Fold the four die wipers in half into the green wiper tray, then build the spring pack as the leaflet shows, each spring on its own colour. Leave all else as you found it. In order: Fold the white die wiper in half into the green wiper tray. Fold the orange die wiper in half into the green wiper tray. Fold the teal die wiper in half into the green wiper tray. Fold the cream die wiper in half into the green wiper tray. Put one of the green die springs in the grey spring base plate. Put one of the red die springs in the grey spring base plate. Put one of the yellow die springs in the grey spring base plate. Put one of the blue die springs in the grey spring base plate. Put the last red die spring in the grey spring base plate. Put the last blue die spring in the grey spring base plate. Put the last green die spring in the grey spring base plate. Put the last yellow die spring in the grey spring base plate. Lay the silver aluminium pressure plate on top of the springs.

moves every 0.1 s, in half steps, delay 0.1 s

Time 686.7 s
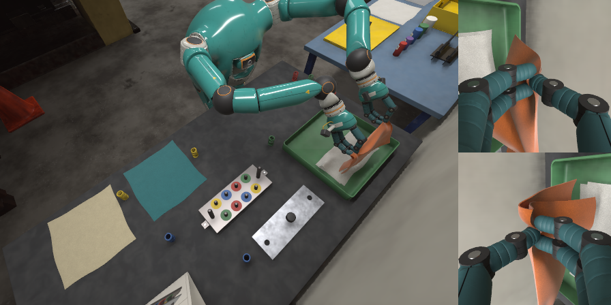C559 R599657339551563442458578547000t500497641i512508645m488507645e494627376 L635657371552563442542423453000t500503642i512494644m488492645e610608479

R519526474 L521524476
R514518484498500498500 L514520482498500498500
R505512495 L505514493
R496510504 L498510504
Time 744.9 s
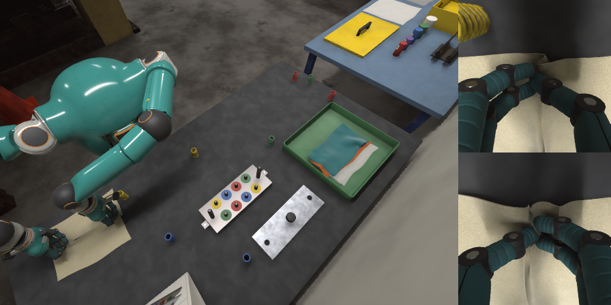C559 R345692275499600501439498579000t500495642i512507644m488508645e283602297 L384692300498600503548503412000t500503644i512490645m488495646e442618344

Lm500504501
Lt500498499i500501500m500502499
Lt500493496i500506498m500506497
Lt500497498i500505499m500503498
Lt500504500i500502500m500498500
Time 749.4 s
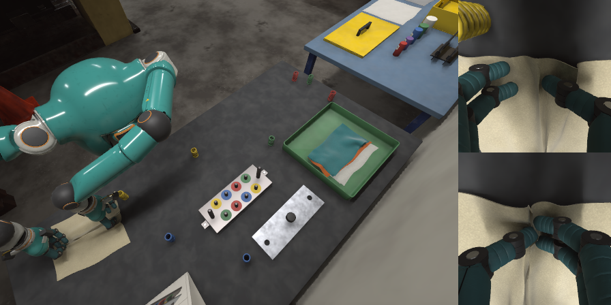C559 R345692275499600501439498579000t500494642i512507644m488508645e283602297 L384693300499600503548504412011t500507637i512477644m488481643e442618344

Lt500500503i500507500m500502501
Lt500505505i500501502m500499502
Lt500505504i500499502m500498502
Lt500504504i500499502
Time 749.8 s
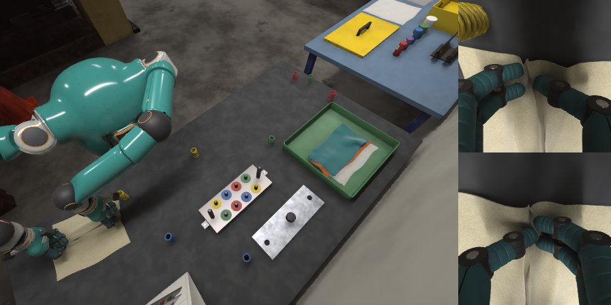C559 R345692275499600501439498579000t500494642i512507644m488508645e283602297 L384692300498600503548504412011t500510642i512481644m488482644e442618344

Lt500504503i500498502m500497502
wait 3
L500496498t500505502
L500484498m500497501
L500472498t500503502i500498501
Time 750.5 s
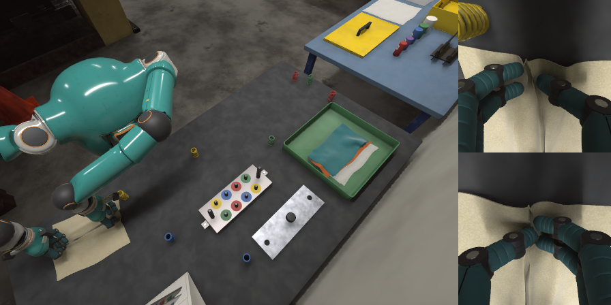C559 R345692275499600502439498579000t500495642i512507644m488508645e283602297 L384691300499600503548504412016t500513644i512480646m488480646e442617344

L498468500t500510501i500497501m500497501
L496472504t500515501i500492501m500493501
L495478507t500508500i500498500m500498500
L495488511500496500500t500503500i500499500m500499500
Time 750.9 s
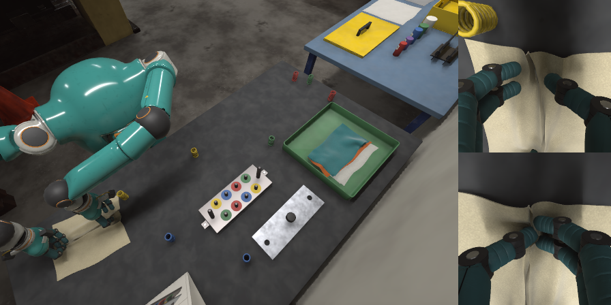C559 R345692275499600502439498579000t500495642i512507644m488508645e283602297 L383685300499600503548503412031t500524645i512476647m488476647e442614345

L494496517500494500500t500495500i500505500m500505500
L491500523500490500500
L489502527500488500500t500495500i500505500m500505500
L487506529502490500500t500495500i500505500m500505500
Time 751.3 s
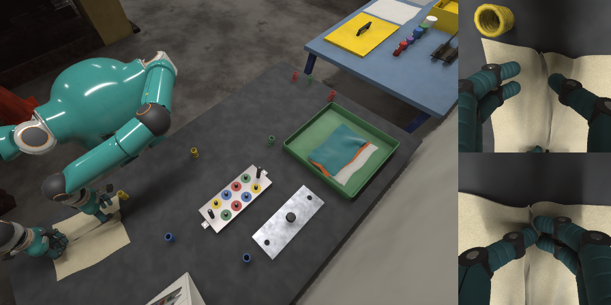C559 R345692275499600502439498579000t500495642i512507644m488508645e283602297 L382684305498600503553503415025t500521645i512479647m488479647e443612345

L487510529502492500500t500495500i500505500m500505500
L488514521t500495500i500505500m500505500
L492516513t500495500i500505500m500505500
L497520508t500495500i500505500m500505500
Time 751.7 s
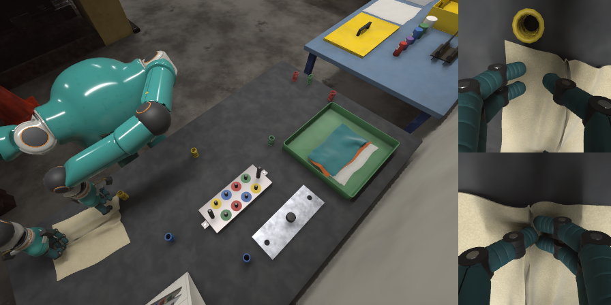C559 R345692275499600502439498579000t500495642i512507644m488508645e283602297 L379687311498600503557504418013t500515645i512485647m488485647e443612345

L498522502t500495500i500505500m500505500
L498520500t500495500i500505500m500505500
L500518498t500495500i500505500m500505500
L500514498t500495500i500505500m500505500
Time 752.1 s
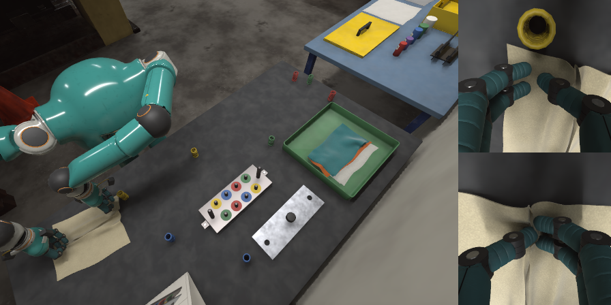C559 R345692275499600502439498579000t500495642i512507644m488508645e283602297 L378691311498600503557504418003t500510645i512490647m488490647e443614345

L500510500t500496500i500505500m500505500
L498508504t500492496i500507497m500507497
L493508505t500481490i500515493m500515493
L491508509t500472482i500522488m500521488
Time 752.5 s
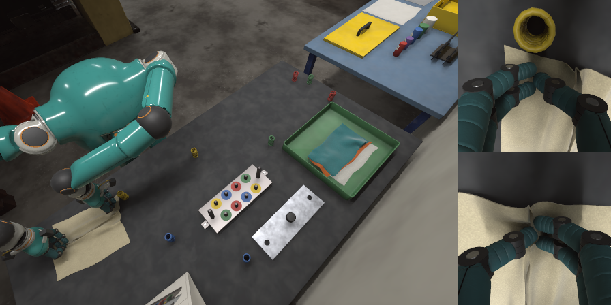C559 R346692275499600502439498579000t500495642i512507644m488508645e283602297 L378692311498600503557503418000t500505645i512496646m488496646e443615344

L489504509t500474483i500519489m500520489
L487504509
L487502509t500478485
L487502511
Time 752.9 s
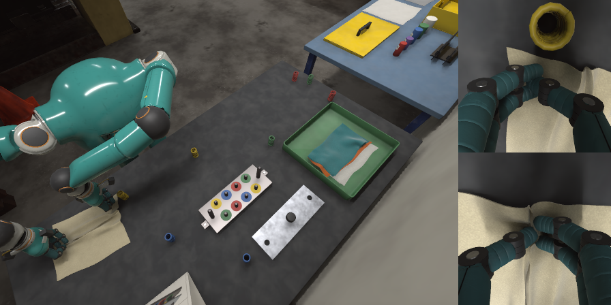C559 R346692275499600502439498579000t500495642i512507644m488508645e283602297 L376692313498600503557503418000t500500642i512501644m488500644e441615344

L487504511i500516491
L487504511
L485504510
L485504510
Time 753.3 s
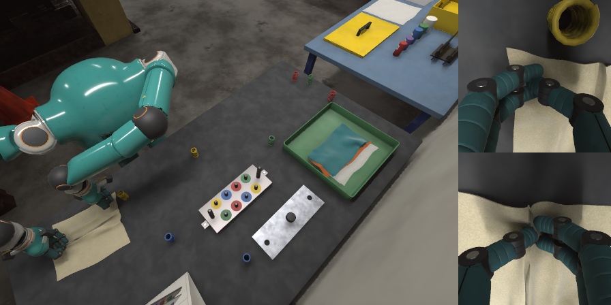C559 R346692275499600502439498579000t500495642i512507644m488508645e283602297 L373692315498600503557503418000t500500642i512501644m488501644e440614344

L485504510
L485504510
L485504510
L485504510
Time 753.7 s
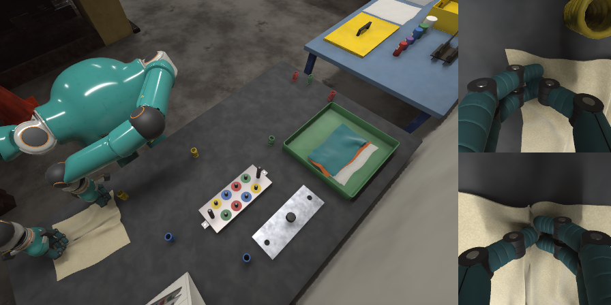C559 R346692275499600502439498579000t500495642i512507644m488508645e283602297 L371692317499600503557503418000t500500642i512501644m488501644e438614344

L485504510
L489502509
L491502507
L496492504
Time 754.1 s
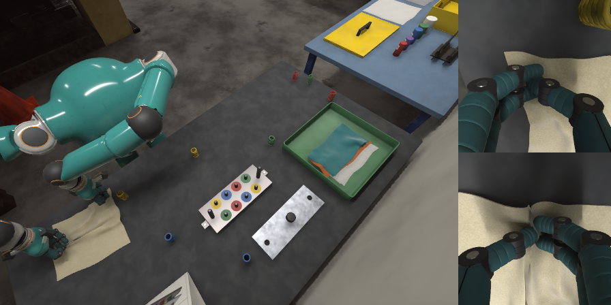C559 R345692275499600502439498579000t500495642i512507644m488508645e283602297 L369692318498600503557503418000t500500642i512501644m488501644e436614344

L498482502
L505472493
L510468487t500479486
L512474483t500486491i500510494m500510494
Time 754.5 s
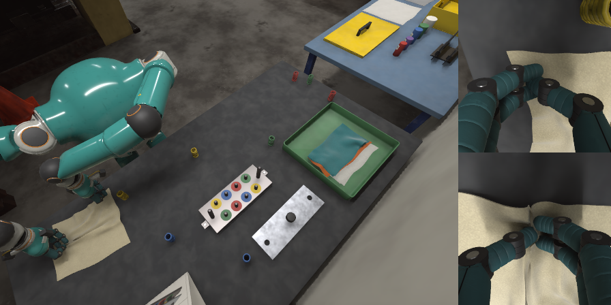C559 R345692275499600502439498579000t500495642i512507644m488508645e283602297 L369688318498600503557504418000t500500642i512500644m488500644e437611344

L514480482t500499499i500499500m500499500
L519482476t500517503i500483503m500484503
L524480469t500510503i500492502m500492502
L528486463t500517503i500485502m500485502
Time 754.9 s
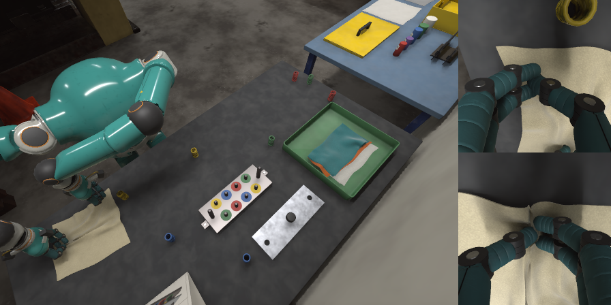C559 R345692275499600502439498579000t500495642i512507644m488508645e283602297 L372683314498600503556504418000t500506643i512493645m488494645e439610345

L533494460t500506501i500495500m500495500
L533502460t500512500i500489500m500489500
L529506461t500503500i500496500m500496500
L522508468t500510500i500489500m500489500
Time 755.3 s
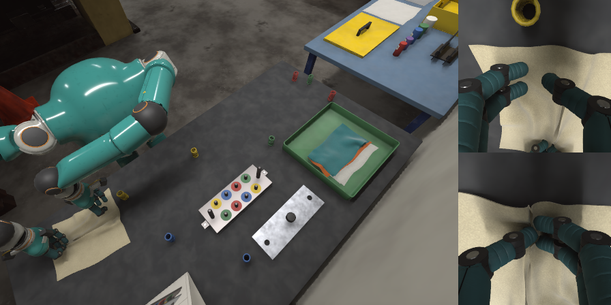C559 R345692275499600502439498579000t500495642i512507644m488508645e283602297 L380682304498600504557504418022t500520645i512482646m488482646e441612345

L517508478t500509500i500491500m500490500
L509504489t500508500m500492500
hold
hold
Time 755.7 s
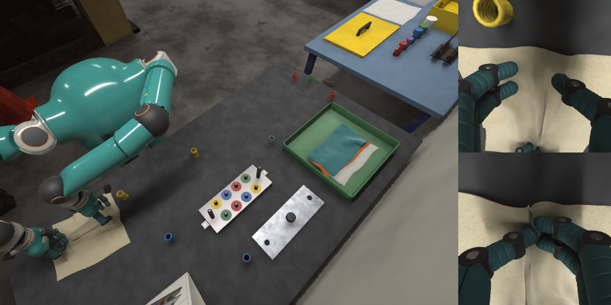C559 R345692275499600502439498579000t500495642i512507644m488508645e283602297 L382683301498600503556504418038t500528645i512474646m488473646e442613345

hold
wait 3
L498502498
hold
hold
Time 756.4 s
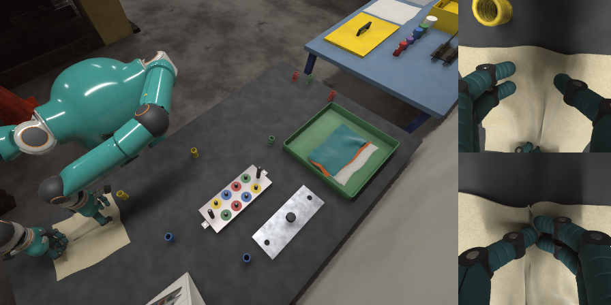C559 R345692275499600502439498579000t500495642i512507644m488508645e283602297 L382683301498600503556504418039t500529645i512473646m488473647e441613345

hold
L500506498500502500500t500501500i500498500m500498500
L498514496500504500500t500503500i500497500m500497500
L499516494498504500500
L501516494498504500500t500503500i500497500m500497500
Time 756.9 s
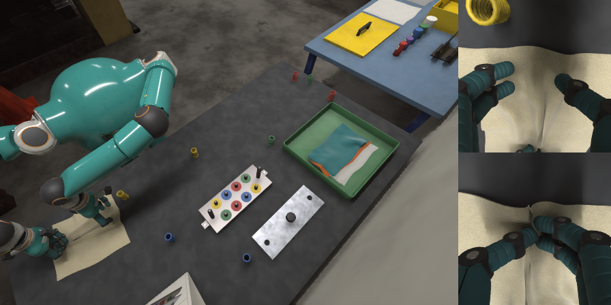C559 R345692275499600502439498579000t500495642i512507644m488508645e283602297 L382686300498600502554503416044t500531646i512470646m488470647e441614344

L500518496500504500500
L498518496500504500500
L498518496
L500518498
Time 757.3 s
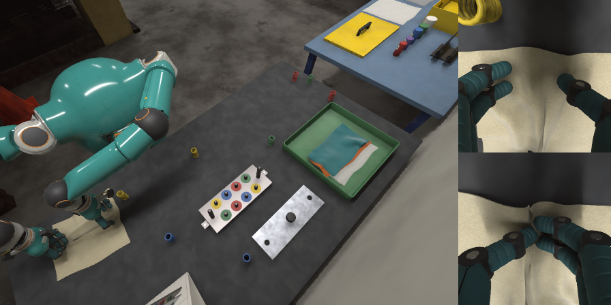C559 R345692275499600502439498579000t500495642i512507644m488508645e283602297 L382689300499600503553503415047t500532645i512469646m488469647e440617344

L500516498
L500514498
L500512498
L500510500
